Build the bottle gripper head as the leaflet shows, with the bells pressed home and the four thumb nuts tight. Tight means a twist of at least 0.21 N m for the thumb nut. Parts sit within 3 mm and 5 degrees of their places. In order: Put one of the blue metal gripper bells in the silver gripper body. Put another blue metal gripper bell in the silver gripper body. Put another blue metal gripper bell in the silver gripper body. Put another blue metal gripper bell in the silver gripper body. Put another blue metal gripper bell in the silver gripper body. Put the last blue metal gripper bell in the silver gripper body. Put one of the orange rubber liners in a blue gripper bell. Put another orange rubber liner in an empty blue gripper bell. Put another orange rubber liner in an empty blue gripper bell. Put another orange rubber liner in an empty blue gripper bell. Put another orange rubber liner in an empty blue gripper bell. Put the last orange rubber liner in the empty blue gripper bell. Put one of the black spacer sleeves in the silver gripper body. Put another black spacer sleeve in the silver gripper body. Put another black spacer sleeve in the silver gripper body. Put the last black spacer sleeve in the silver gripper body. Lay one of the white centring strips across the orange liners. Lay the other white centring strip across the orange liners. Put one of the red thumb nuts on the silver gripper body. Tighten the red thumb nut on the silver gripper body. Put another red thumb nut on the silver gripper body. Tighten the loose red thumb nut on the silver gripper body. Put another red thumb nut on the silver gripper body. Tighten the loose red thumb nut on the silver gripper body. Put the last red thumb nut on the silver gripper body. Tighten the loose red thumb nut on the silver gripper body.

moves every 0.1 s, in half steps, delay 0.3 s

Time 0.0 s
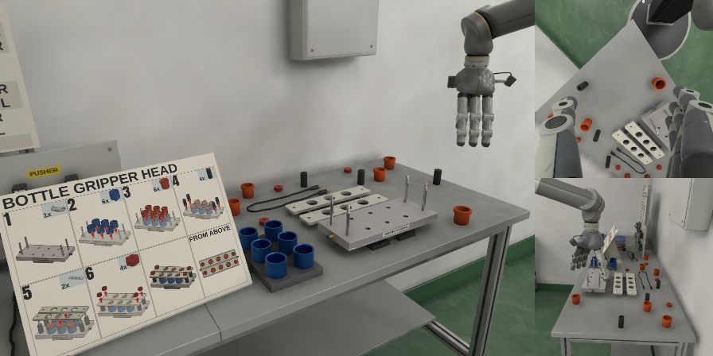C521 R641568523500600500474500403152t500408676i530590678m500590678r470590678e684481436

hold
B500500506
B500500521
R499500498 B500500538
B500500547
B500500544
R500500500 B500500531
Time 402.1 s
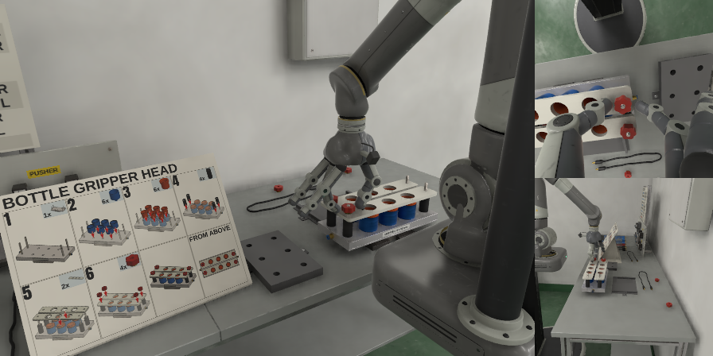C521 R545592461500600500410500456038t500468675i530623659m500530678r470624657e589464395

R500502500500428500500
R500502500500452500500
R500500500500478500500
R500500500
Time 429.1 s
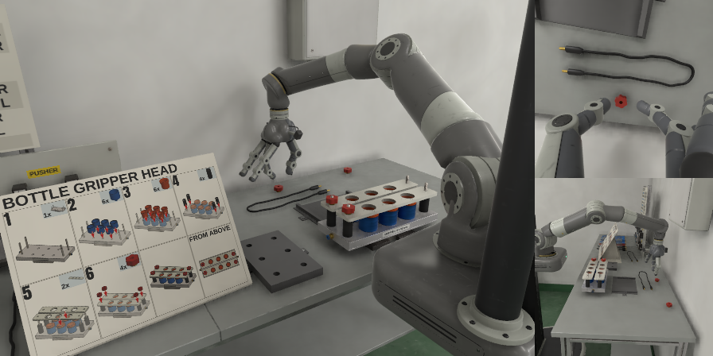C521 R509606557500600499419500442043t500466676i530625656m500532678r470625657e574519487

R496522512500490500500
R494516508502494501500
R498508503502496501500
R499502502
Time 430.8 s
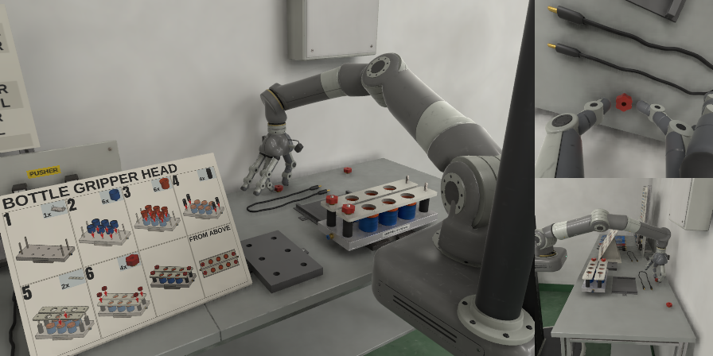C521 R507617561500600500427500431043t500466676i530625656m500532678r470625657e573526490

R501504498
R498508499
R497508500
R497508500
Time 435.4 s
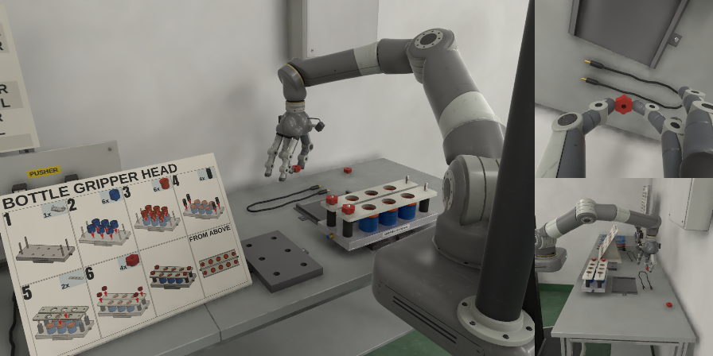C521 R525596546500600501431501428026t500474676i530596676m500523678r470595676e601511483

R579462444498492499500i500499500m500482494r500499501
R580466443496492499500t500511496e568464439
R583472445496490499500
R584482447497490500500
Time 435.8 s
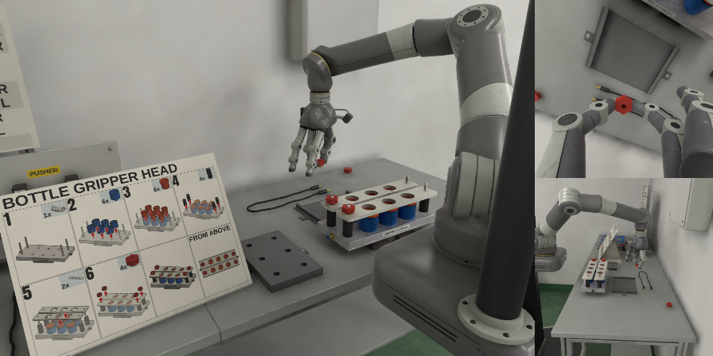C521 R542587533500600502436501423025t500474676i530595676m500523678r470595676e617499470

R581486444498492499500e561476431
R580488443498492499500
R580490443498492499500
R581492441497492500500e554488423
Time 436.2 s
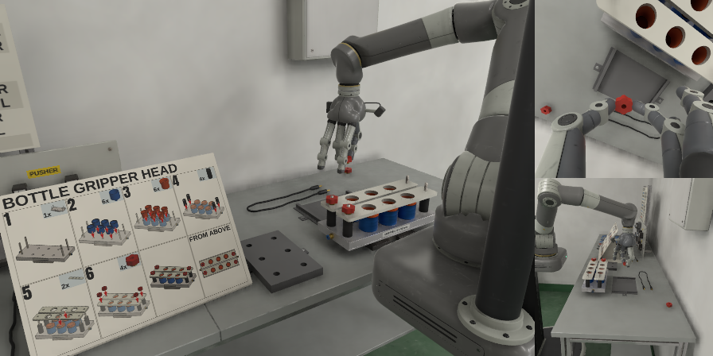C521 R560583521500600501441501419025t500475675i530594676m500523678r470594676e632493455

R582494440497490500500e559500424
R579496440498492499500e560510425
R575498442498494499500
R569500450497494500500
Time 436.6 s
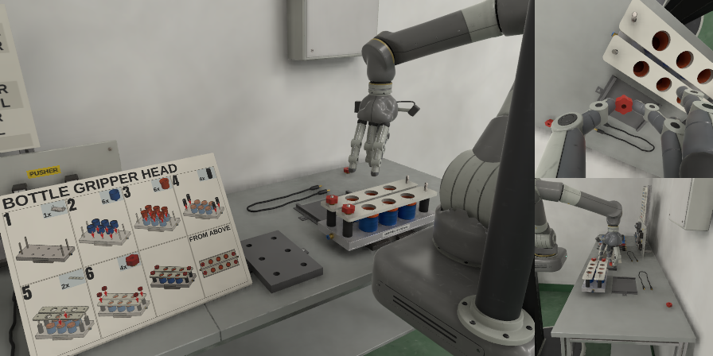C521 R578581508500600501447501415025t500475675i530595676m500523678r470594676e645490437

R563502458e540518442
R547506468e561554477
R534506476498500499500e575588505
R529508482e570598514
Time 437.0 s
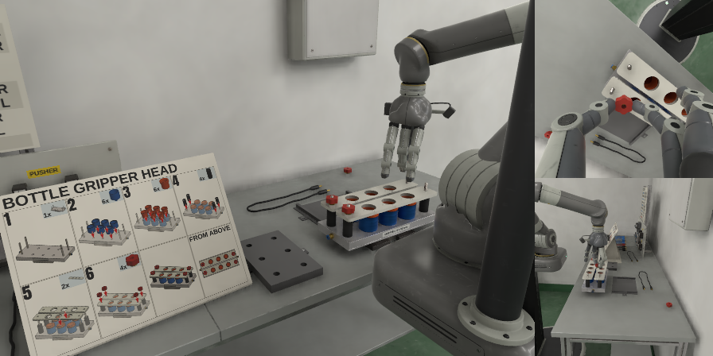C521 R593581497499600501451500413025t500475675i530595676m500523678r470594676e656494421

R525512481e555590514
R519514485e543578513
R512514491e525556514
R504514498e512534514
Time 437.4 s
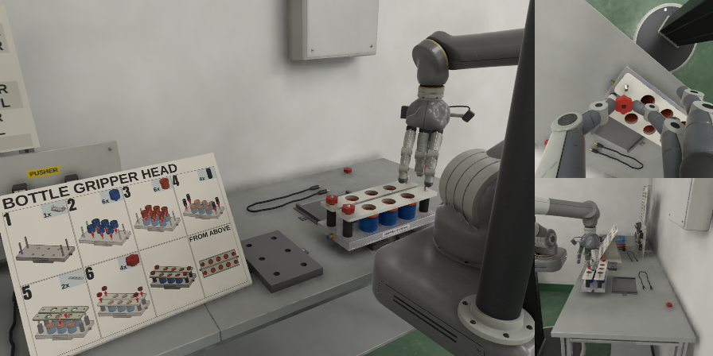C521 R600583492499600501451500413025t500475675i530595676m500523678r470594677e671513422

R498508499t500509497m500485494
R498504499t500505499i500499501m500490497
Rt500504499i500501500m500492498r500501500
Rr500502499
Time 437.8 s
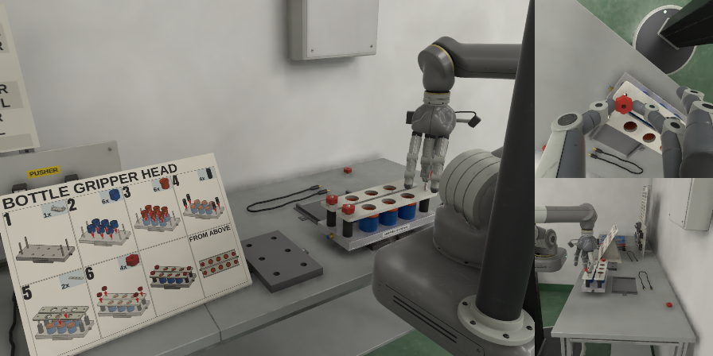C521 R602585490500600500451500413025t500475675i530595676m500523678r470594677e675522424

Ri500502499r500502499
Ri500502499m500491497r500502499
hold
R498502499
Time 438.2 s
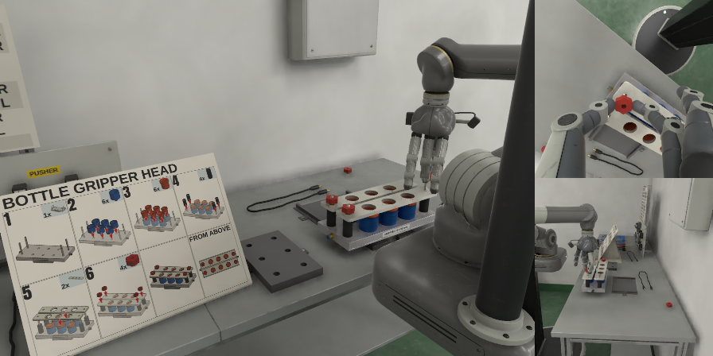C521 R602586490500600500451500413026t500474676i530596675m500523678r470597676e675522424

R498504499
R497506500
R497506500
hold
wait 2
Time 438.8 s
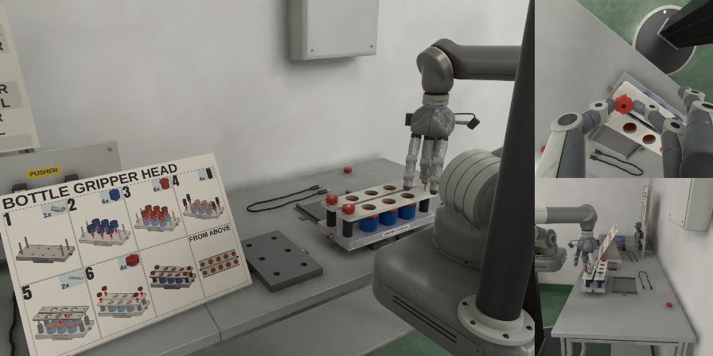C521 R602587490500600500451500413026t500474676i530597675m500523678r470597675e675522424

R501500498
hold
R501500498
hold
hold
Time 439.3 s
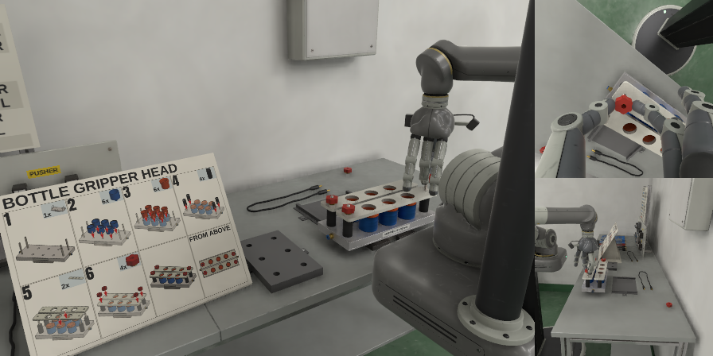C521 R602587490500600500450500413026t500474676i530597675m500523678r470597675e675522424

R500502500
R500504500
R500506500
R500504500
R500504500
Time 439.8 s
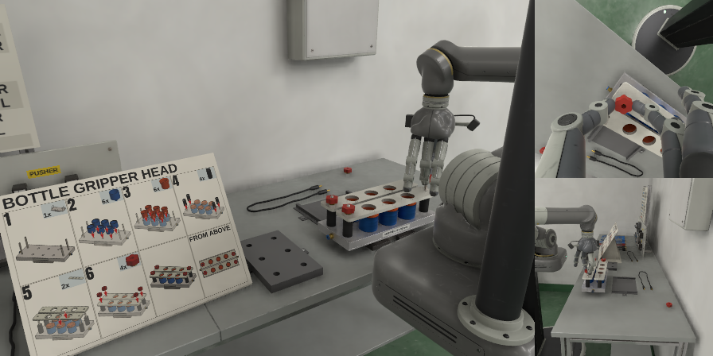C521 R602587490500600500451500413026t500474676i530597675m500523678r470597675e675522424

hold
hold
R498500499
hold
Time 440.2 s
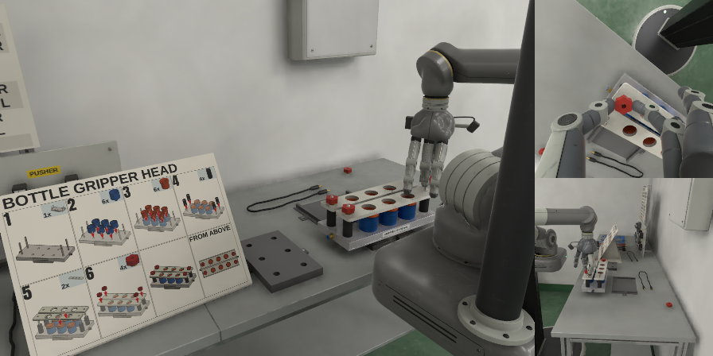C521 R602588490500600500451500413026t500474676i530597675m500523678r470597675e675523424

hold
R500502500
R500506500
R500510500
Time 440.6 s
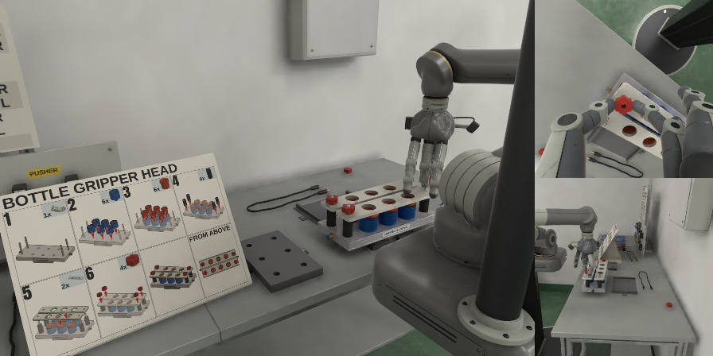C521 R602588490500600500451500413026t500474676i530597675m500523678r470597675e675523424

R500510500
R500510500e504510505
R500508500
R500506500
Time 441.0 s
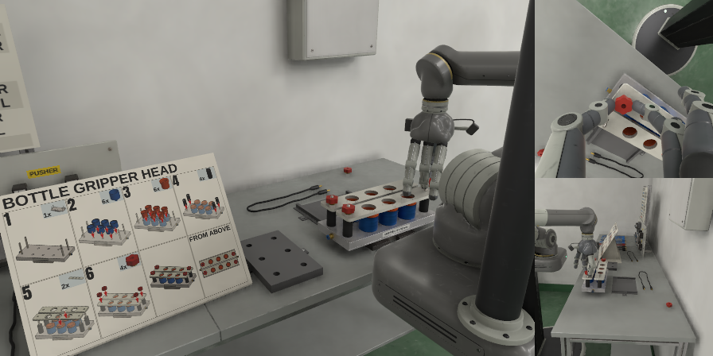C521 R602590490500600500451500413026t500474676i530597675m500523678r470597675e676524424

R500504500
R500504500
hold
Rt500506498m500491497
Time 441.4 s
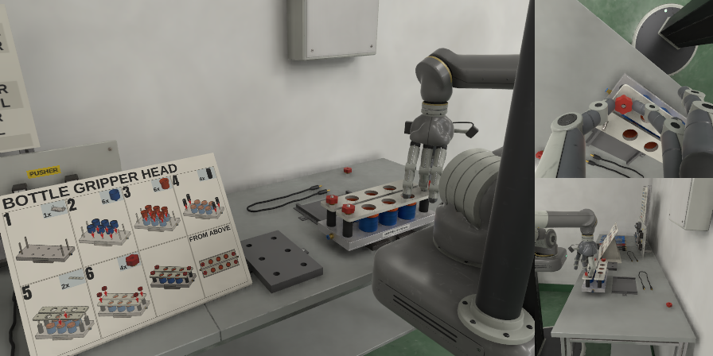C521 R602592490500600500451500413026t500474676i530597675m500523678r470597675e676525425

R501500498m500492497
hold
Rm500491497
R500500500500504500500t500508498m500488497r500499500
R501500498500522500500t500509497i500499501m500486496
R501500498500546500500t500508498i500498501m500488497r500498501e505514504
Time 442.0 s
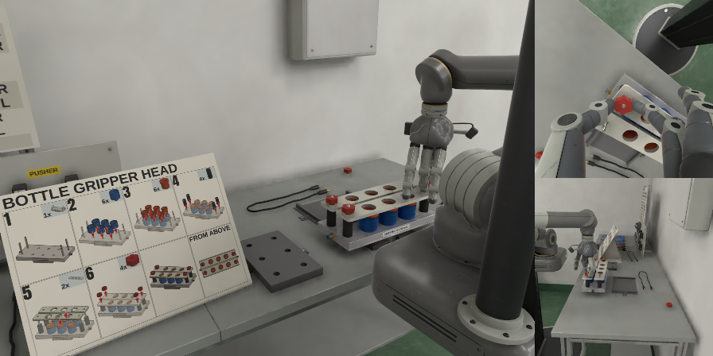C521 R602592490500600500451500413026t500474676i530597675m500523678r470597675e676525425

R501500498500570500500t500507498m500490497e508530509
R502502497500588500500t500509497m500488496e508530509
R502502497500596500500t500510497m500486495
R502500497498598499500t500511496m500484494e504518508
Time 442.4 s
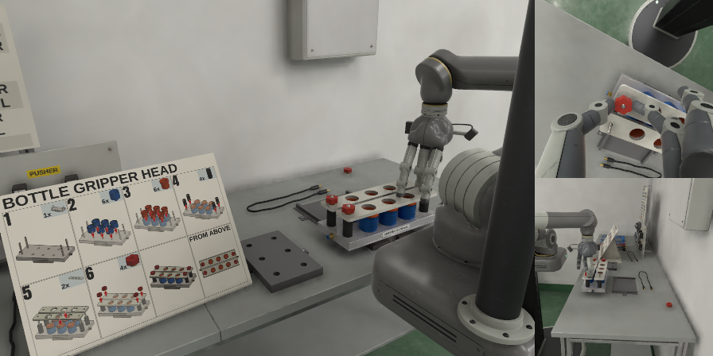C521 R602592490500600500425500434026t500473676i530595676m500523678r470595676e677528426

R502500497498598499500t500512496m500482494
R501500498500598500500e504522508
R500500497500598500500
R501500496500598500500e504524508
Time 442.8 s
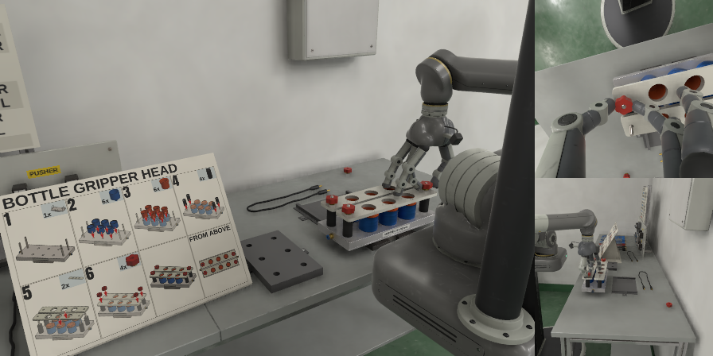C521 R602592490500600500401500511025t500475675i530595676m500523678r470595676e678532428

R500500497500598500500
R500500497499598502500e503526510
R500500497499598502500e503528512
R500500497498600499500
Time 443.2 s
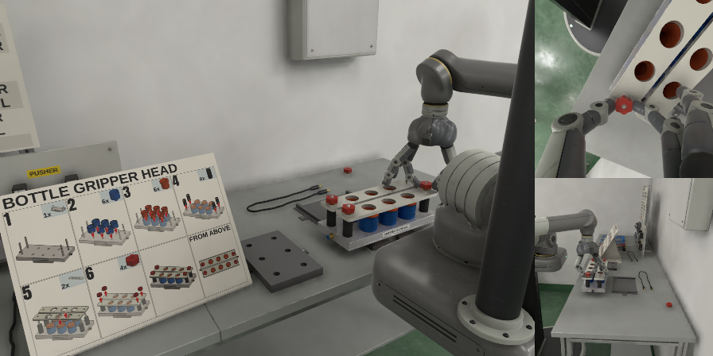C521 R602592490500600501428500569025t500475675i530595676m500523678r470595676e679538429

R497500498498600499500e501528516
R498500499500600500500
R498500499500600500500e501534516
R498500499500602500500
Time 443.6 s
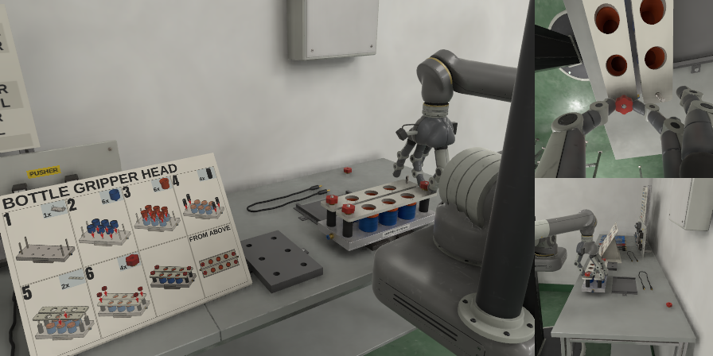C521 R602592490500600500495500600025t500475675i530595676m500523678r470595676e680543432

R498500499500602500500e498536516
R498500499500602500500
R498500499499604502500e495536519
R498500499499606502500
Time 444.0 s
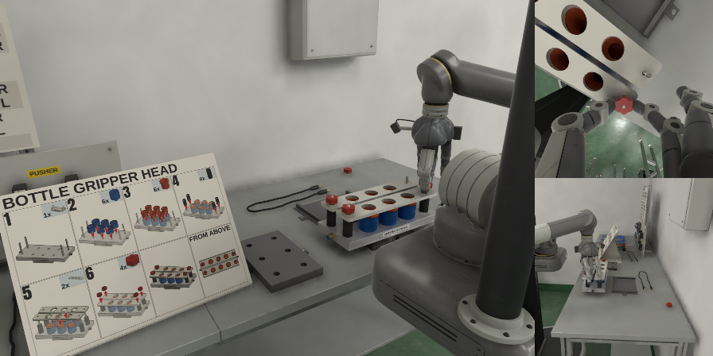C521 R602592490500600501567500574025t500475675i530595676m500523678r470595676e680551435

R499500502498606499500e494536521
R499500502498606499500
R499500502500606500500
R500500500500606500500e492534517
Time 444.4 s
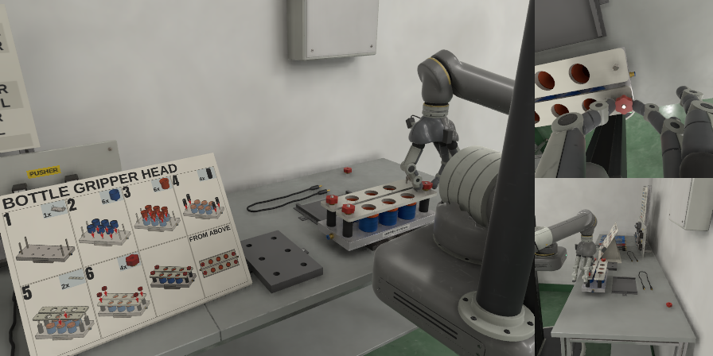C521 R602592490500600500600500503025t500474676i530595676m500523678r470595676e679559439

R499500502500606500500
R499500502500590500500
R502500501500566500500e498502503
R502500501500540500500
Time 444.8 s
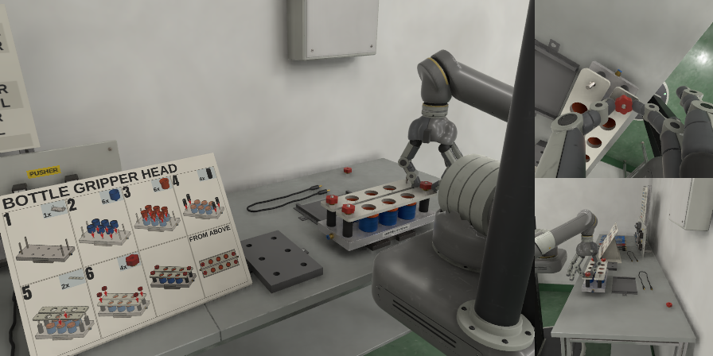C521 R602592490500600500570500429025t500474676i530595676m500523678r470595676e677567443

hold
hold
hold
Rt500510497m500484494
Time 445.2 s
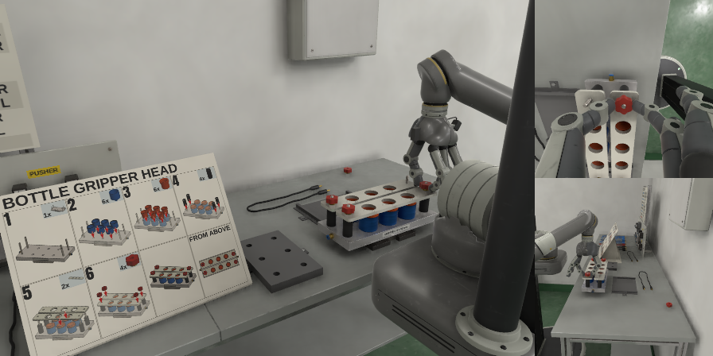C521 R602592490500600500542500409025t500474676i530595676m500523678r470595676e677568443

Rt500504499m500493498
Rt500499500m500501500
Rt500498500m500502500
Rt500497500m500503500
Rt500496500m500503500
Rt500495500i500511494m500505500r500511494
Rt500497500i500517491r500519490
Ri500517490r500520488
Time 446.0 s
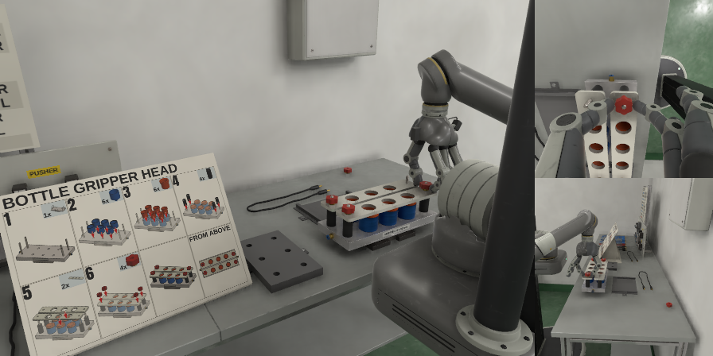C521 R602592490500600500543500410032t500471676i530595676m500526678r470595676e677568443

Ri500516489r500515489
Ri500514490r500506495
R500500500500484500500i500510492r500506495e502484494
R500500500500462500500i500506495
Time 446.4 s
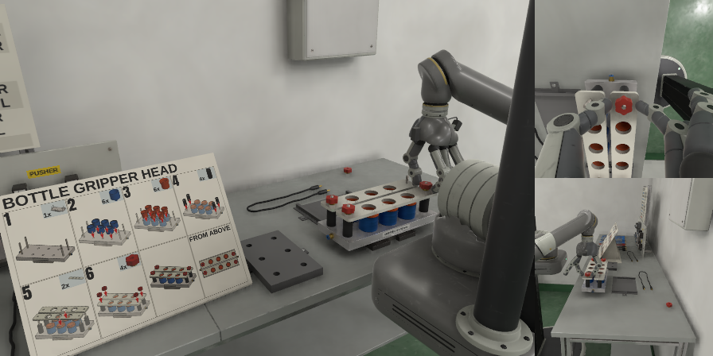C521 R602592490500600500543500410039t500468676i530614666m500530678r470614666e677568443

R500500497500434500500
R500500497500408500500r500506495
R500498500500396500500
R500496500500396500500e505462481
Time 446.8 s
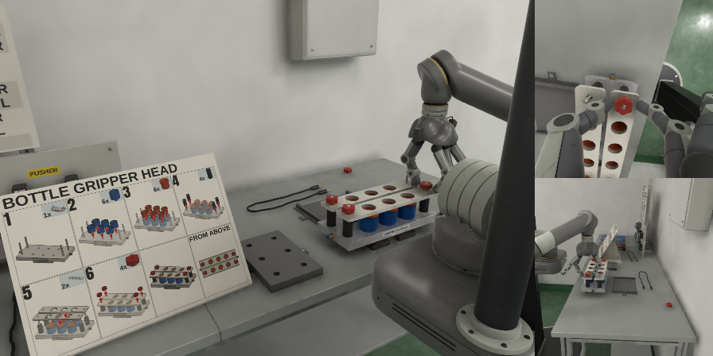C521 R602592490500600500567500426039t500468676i530624657m500530678r470616665e678563441

R500498500500402500500r500505496
R500498500502410501500r500505496e504478485
R500498497500412503500r500505496e503486490
R501500498499408502500r500503497e501484488
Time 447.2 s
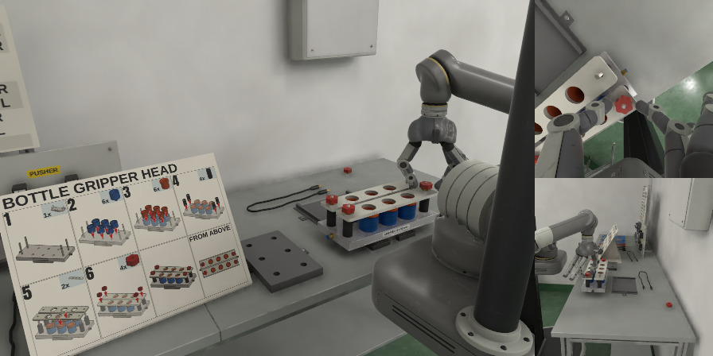C521 R602592490501600500600499495039t500468676i530624657m500530678r470619662e679554437

R500500500500402500500
R500498500500400500500e501468486
R500498500500400500500
R502500501500400500500e499474484
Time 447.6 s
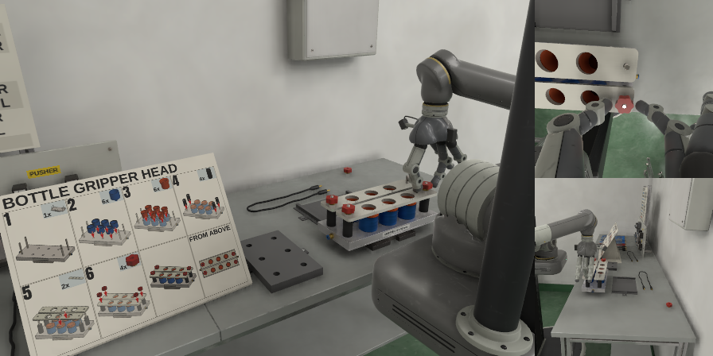C521 R602592490500600500578500562039t500468676i530624657m500530678r470624658e679549434

R501500498500400500500
R500498500500400500500e498478486
R500498500500400500500
R498500499499402502500e499478489
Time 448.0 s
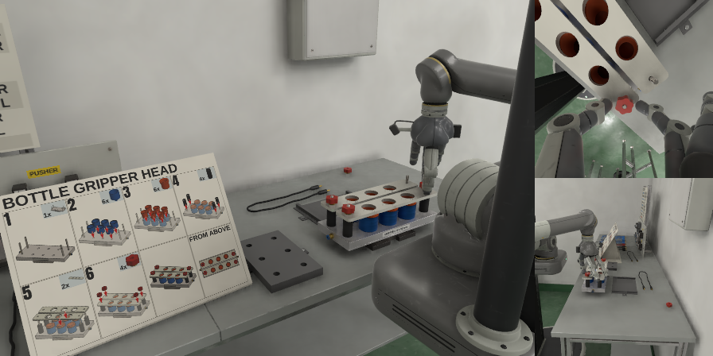C521 R602592490500600500512500599039t500468676i530624657m500530678r470624657e679543431

R500500500499404502500
R502500501502404501500e499482489
R500500500502404501500
R500500500500404500500e498484493
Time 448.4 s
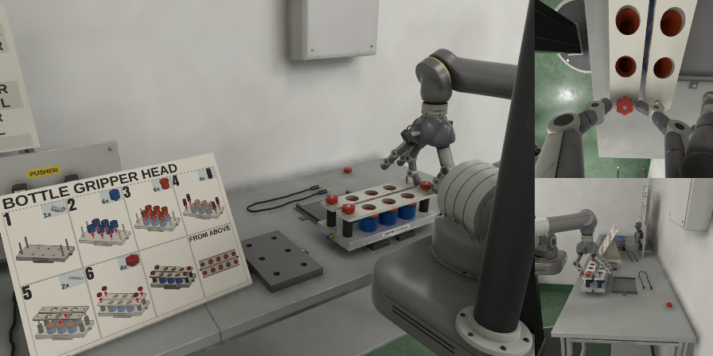C521 R602592490500600499440501580039t500468676i530624657m500530678r470624657e678537428

R500500500500404500500
R500500500500404500500e498486493
R501500498500404500500
R500502500500404500500e496486495
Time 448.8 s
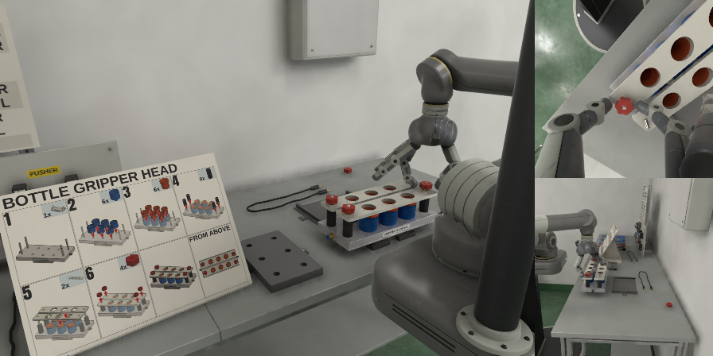C521 R602592490500600500402500518039t500468676i530624657m500530678r470624657e677533426

R499502502501406498500
R499502502500406500500e495490496
R500502500500418500500
R502502501500438500500
